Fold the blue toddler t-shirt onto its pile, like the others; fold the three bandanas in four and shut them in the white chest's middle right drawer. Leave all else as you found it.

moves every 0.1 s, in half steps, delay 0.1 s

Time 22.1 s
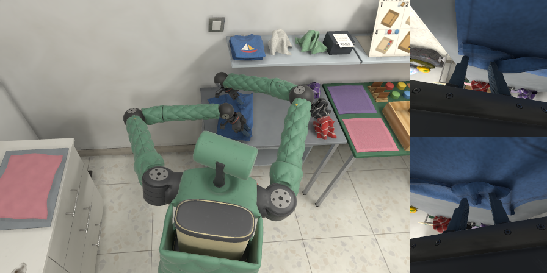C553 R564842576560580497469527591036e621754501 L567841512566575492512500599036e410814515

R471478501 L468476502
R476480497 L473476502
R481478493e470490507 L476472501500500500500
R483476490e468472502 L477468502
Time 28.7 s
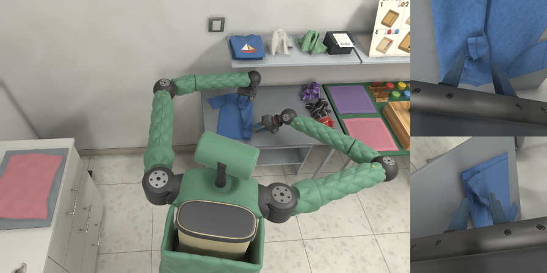C553 R577836515424564512437423507034e705784421 L571836572485598514402484513049e452772528

hold
L497496498500500500497
hold
hold
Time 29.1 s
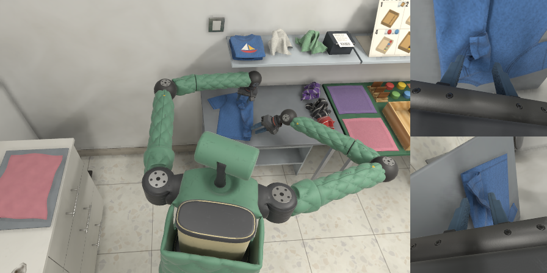C553 R577836515423563512437422507034e705784420 L571836572485598515402483512050e454773528

hold
R494500499 L498502499
R488504500 L497506501
R483510501498500499500 L496512500
R478512501 L494516501
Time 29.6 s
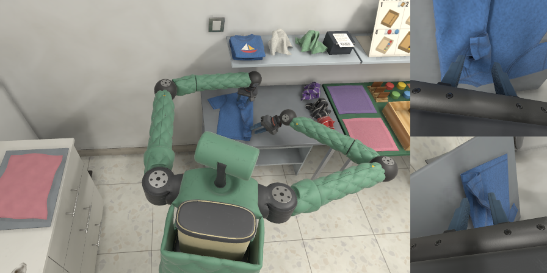C553 R576837515423563512437422507034e705785421 L571837572485598515402483513050e454773528

R477514500 L494518501
R478512501 L494518501
R481510500 L496514500
R487506499 L498508499
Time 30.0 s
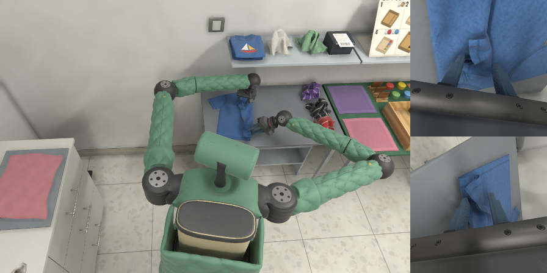C553 R571840516424563511437423508034e703786425 L570841573485598515402483513050e453776529

L498502499
R497498498
hold
hold
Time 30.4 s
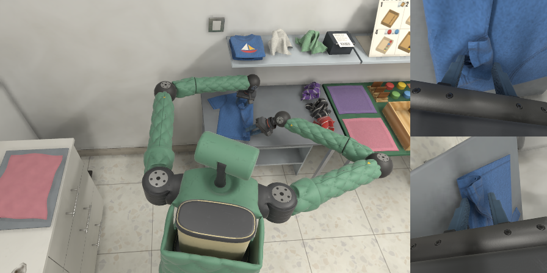C553 R570842516424563511437423508034e703786427 L570843573485598515402483513050e453777529

hold
R498496499500500500494 L498496499501502498492
hold
L498496496500500500500
L499498497
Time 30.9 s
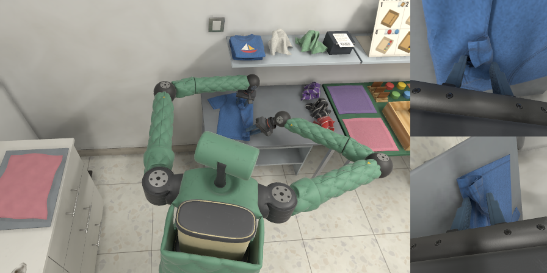C553 R570842516423563511437423508028e703786427 L570843573486598515402484513042e453777528

R498498499500500500494 L498498499500500500491
hold
hold
hold
R497496498500500500494 L499496497500500500490
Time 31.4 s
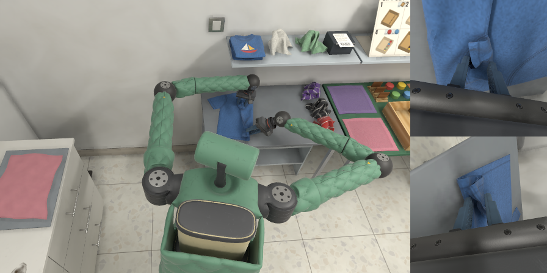C553 R570842516423563511437423508022e703787427 L570843573486598515402484513033e453777529

hold
R498498499
hold
hold
hold
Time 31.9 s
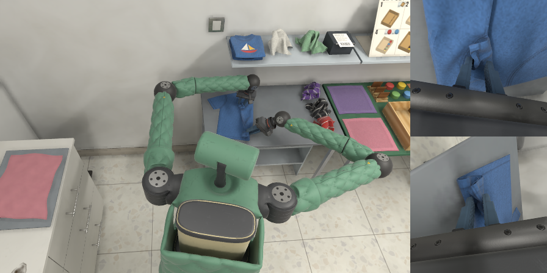C553 R570842516423563511437423508016e702787427 L570843573486598515402484513023e453777529

L498496499500500500504
hold
L498498499500500500497
hold
hold
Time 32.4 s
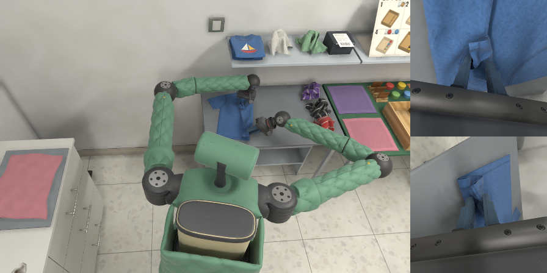C553 R570842516423563511437423508016e702787427 L570843573485598515402483513027e453777529

hold
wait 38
R498496499501500498494 L497496498501500498490
hold
R497496498500500500494
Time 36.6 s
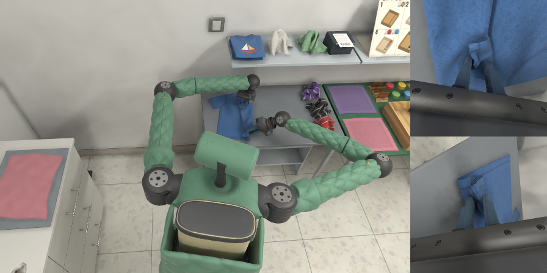C553 R570842516424564511437423508016e702787427 L570843573486598515402484513024e453777529

hold
hold
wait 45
R498498499500500500497 L498496499502500501494
R498498499500500500497
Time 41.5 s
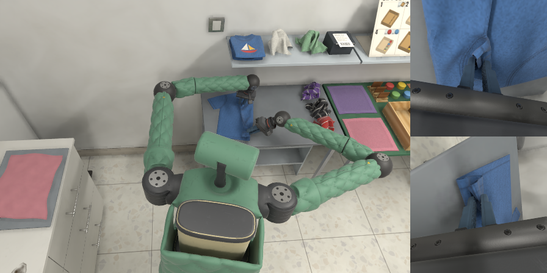C553 R570842516423563511437423508010e702787427 L570843573486598515402484513014e453777529

L499496497500500500494
R498496499500500500497
L498498499500500500497
R497498498501500498505
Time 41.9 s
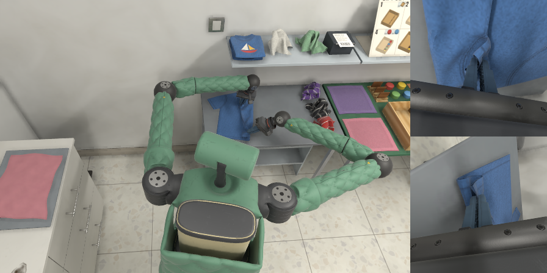C553 R570842516423563511437423508002e702787427 L570843573486598516402484513007e453777529

L498496499500500500504
R498496499500500500500
R499496497500500500497
hold
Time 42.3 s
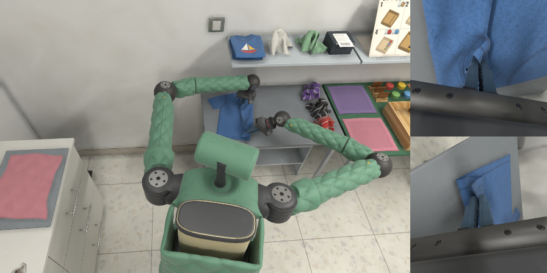C553 R570842516424564511437423508005e702787427 L570843573485598515402483513004e453777529

L498498496500500500495
hold
L498498499
hold
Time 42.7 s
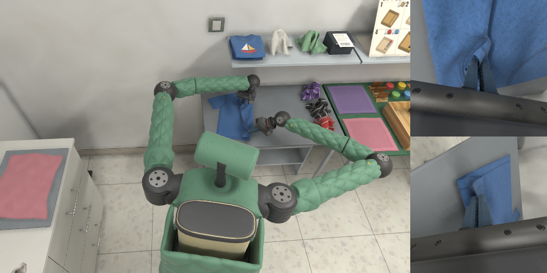C553 R570842516424564511437423508002e702787427 L570843573485598515402483513004e453777529

hold
hold
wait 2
R498490499499500494500 L501486498499502497500
R501482498497500486500e493478519 L507476497500504493500e506494499
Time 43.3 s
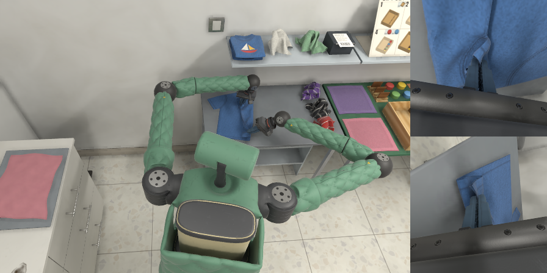C553 R570842516424564511437423508002e702787427 L570843573485598515402483513004e453777529

R504472498498500477500e490464527 L512466496499504490500e504494500
R507466497496500472500e487460532 L519458495497506486500
R509468496496500469500e485460533 L525460494497508486500e509506501
R511472497496500469500 L525466494497508486500
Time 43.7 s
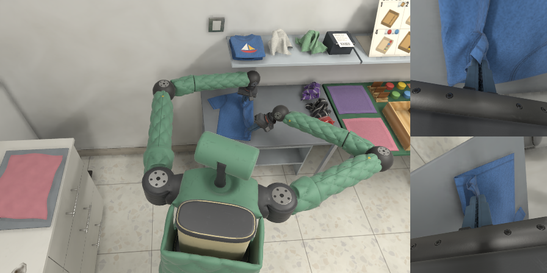C553 R572836516436576509425435510002e701779431 L573835572494599514402492518004e452774528

R511478497496500469500 L530474493497508486500
R513484498497500470500 L530480493498508487500
R512488496497500482500 L531488491500508496500
R512490496500500493500 L536492492502508501500
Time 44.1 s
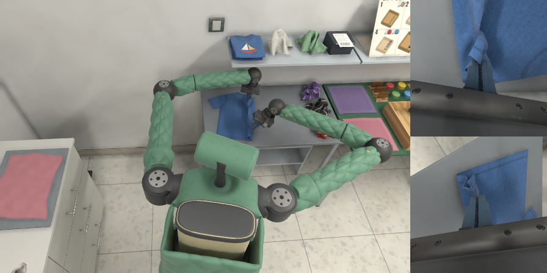C553 R575832516453588507413453511002e698771437 L580830571503599512403500524004e452775528

R515494495 L542494488502508504500
R518494494500500500500 L545496488501508506500e564498499
R518494494 L544494490501508506500
R519494495 L546494491502506504500
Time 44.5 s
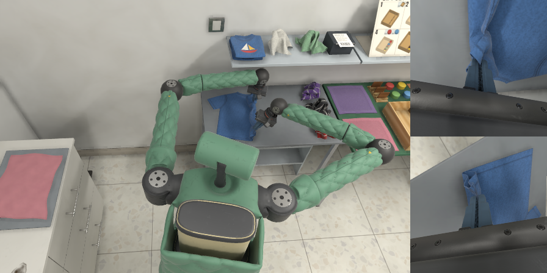C553 R578831515454589507412454512002e699770434 L589830568500599513405496529004e462774528

R521494496 L546496491502506504500
R521496496e506500487 L546496491501508506500
R519498495501500506500 L546496491503510507500
R519500495501500510500 L544498490505510508500
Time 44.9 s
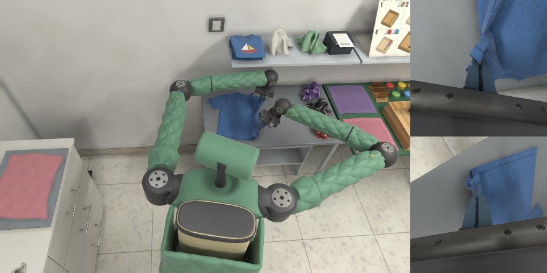C553 R583831514454588507412453512002e701770430 L599830566497599514406492534004e473773527

R520506494502500513500 L542500488505508508500e566500489
R520510494502500513500 L542502488505508508500e567498487
R520514494502500513500 L539502491505510508500e567504487
R519516495503500511500 L537506490505510508500e565510486
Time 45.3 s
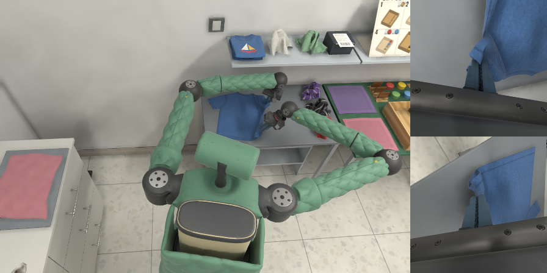C553 R588833513445583508417445511002e704773423 L609831564492598518410486540004e485771525

R517514496503500511500 L530506493503508507500e556506485
R512510496502500508500 L524502491502506504500e545508488
hold
hold
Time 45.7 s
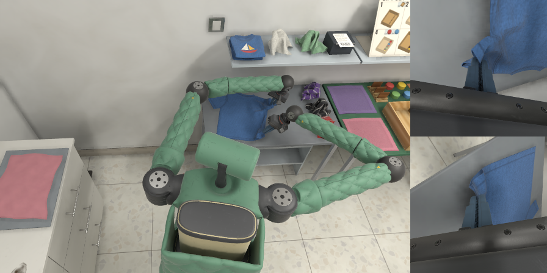C553 R592836513440579509421439510002e706777416 L615833563489597520413481545004e494771523

L498498499500500500500
R498498499
hold
hold
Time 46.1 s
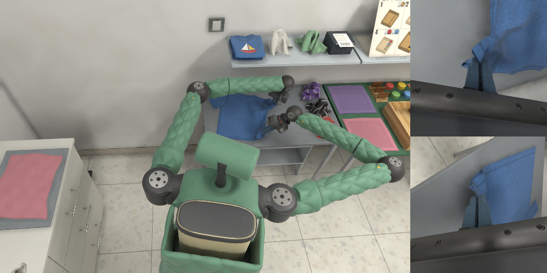C553 R592837513440579509421439510002e707777416 L615833562489597520413481545004e495771523

hold
hold
L497496498
hold
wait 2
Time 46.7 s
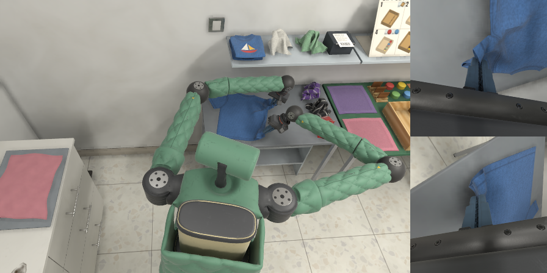C553 R592837513440579509421439510002e707777416 L615833562489597520413481545004e495771523

R494494499499500494500 L491494499499498497500
R491492499498500487500 L483492501499496494500
R486492501498500477500 L475490503496494491500
R486490501496500472500 L470488503494492487500
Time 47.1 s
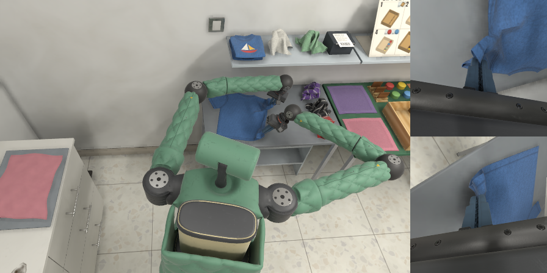C553 R591836513445583508418444511002e706776418 L613832563491598519411483543004e492771524

R483490501496500469500 L466488502492490486500
R483490501496500469500 L464490501494490487500
R484490499496500469500 L467490501495490485500
R486492501497500467500e468468563 L467492503495490485500
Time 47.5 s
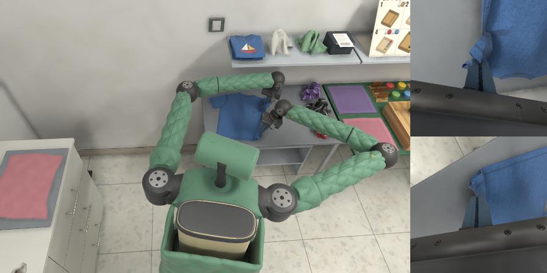C553 R588835513464593505408464512002e701770429 L606830564500599515407494537004e482773526

R484494499497500467500e461468567 L467494503494490487500e463518507
R483494501497500470500e460470565 L466496502494490487500
R483496501496500472500 L466494502494490482500
R483498501496500469500 L468496502496490479500
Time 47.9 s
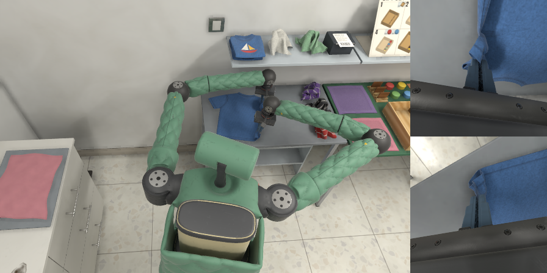C553 R585834514487599503402486513002e694763443 L599829566509599511405506529004e470776528

R480498502496498469500 L468494502496490479500
R480496502496498469500 L467496501495490478500
R481498500496500469500 L467496503496490476500
R481498500496500469500 L466496505498490477500
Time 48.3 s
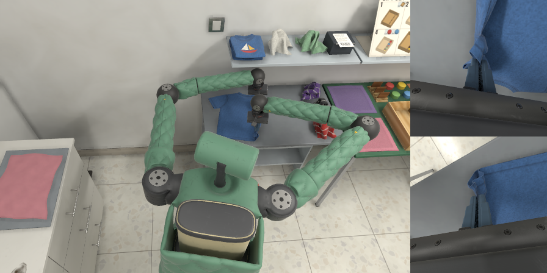C553 R581834514509600499401509513002e684756456 L593828567525597509405522522004e456781529

R482498503497500470500e439474561 L467496503498490477500
R482498503497500470500 L466494502498490477500
R481498500496500469500 L466494502498490477500e442532490
R479498499495500471500 L466496505496490476500
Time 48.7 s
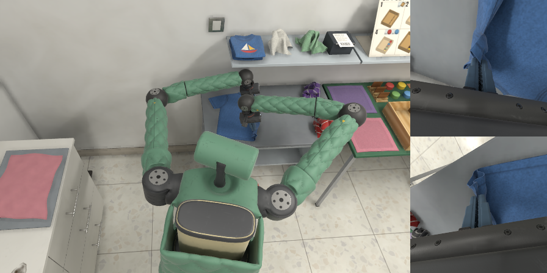C553 R577834515531595496406532512002e671750469 L585827568540591510409538514004e442788527

R479502499496500472500 L465500504497490475500
R480506502496500472500e421470552 L465506504498490473500
R480510502496500472500e407456551 L465510504499488471500
R478512501496500472500e407470551 L463514503499488471500
